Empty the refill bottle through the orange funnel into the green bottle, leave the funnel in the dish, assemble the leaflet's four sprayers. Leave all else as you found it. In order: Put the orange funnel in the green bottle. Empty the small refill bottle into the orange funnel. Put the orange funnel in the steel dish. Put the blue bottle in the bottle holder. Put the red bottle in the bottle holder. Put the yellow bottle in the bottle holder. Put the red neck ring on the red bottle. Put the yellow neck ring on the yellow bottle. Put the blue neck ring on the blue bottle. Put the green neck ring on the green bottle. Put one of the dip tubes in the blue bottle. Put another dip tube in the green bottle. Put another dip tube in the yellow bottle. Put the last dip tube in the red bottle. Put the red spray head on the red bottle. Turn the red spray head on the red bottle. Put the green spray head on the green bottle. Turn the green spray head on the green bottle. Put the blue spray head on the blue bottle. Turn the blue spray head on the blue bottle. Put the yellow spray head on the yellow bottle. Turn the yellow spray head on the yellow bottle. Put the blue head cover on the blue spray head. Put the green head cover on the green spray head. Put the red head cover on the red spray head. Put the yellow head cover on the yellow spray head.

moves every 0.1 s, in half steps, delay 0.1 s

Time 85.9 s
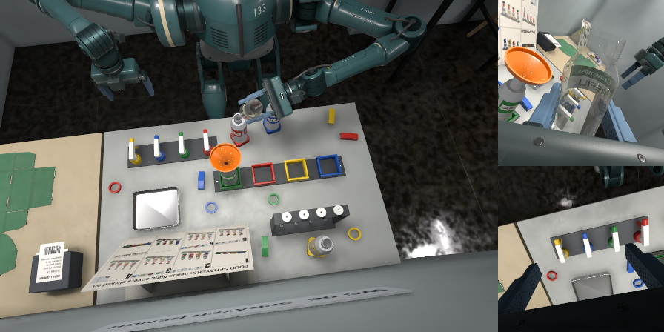C570 R402687379500600500599500513110e353642435 L488683362408514463461456581049e603666415

L581500513479496489500
L581502511481496491500
L583506511481496491500
L583506513483496492500
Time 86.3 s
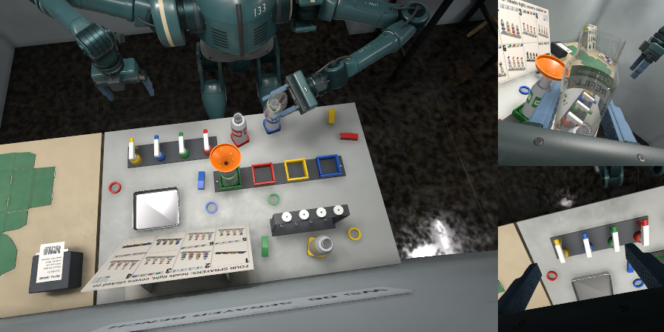C570 R402686379500600500599500513110e353642435 L505683364411514457455472585049e612672433

L585504513483496492500
L583504515483496492500
L577512516485496492500
L568522519487498492500
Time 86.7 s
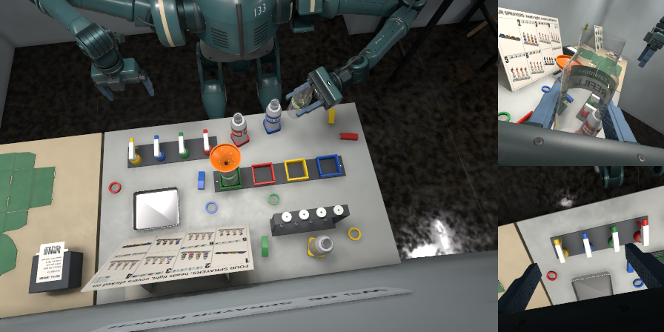C570 R402686379500600500599500513110e353642435 L523684368413514453451486586049e615675452

L557534524489498494500
L547544526491496495500e495490556
L536554531493496495500
L526560532495496495500
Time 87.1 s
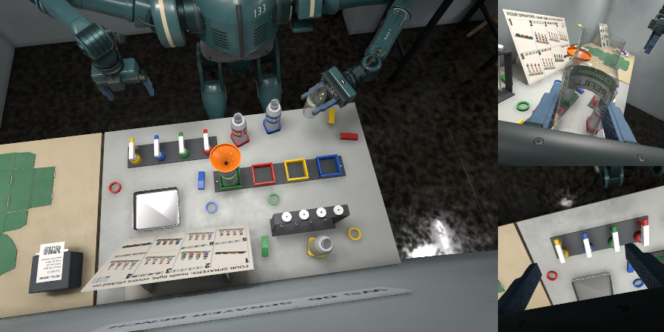C570 R402687379500600500599500513110e353642435 L535692373415514449448494585049e615672466

L522564531494496497500
L522568531496496498500
L519566527496496498500e498504516
L513562522
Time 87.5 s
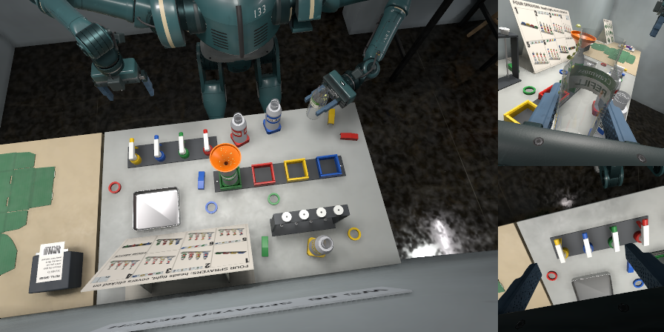C570 R402686379500600500599500513110e353642435 L540705379417514446445498584049e614670473

L510560515498500498500
L507562511500500498500
L501562506
L500560502
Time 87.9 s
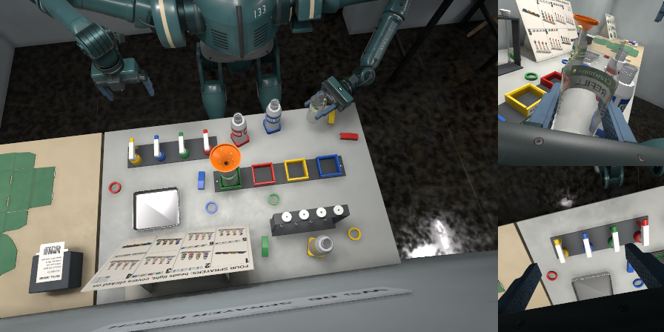C570 R402686379500600500599500513110e353642435 L542718382418514445445500583049e614672472

L500558500
L498554500
L498548500
L498538500
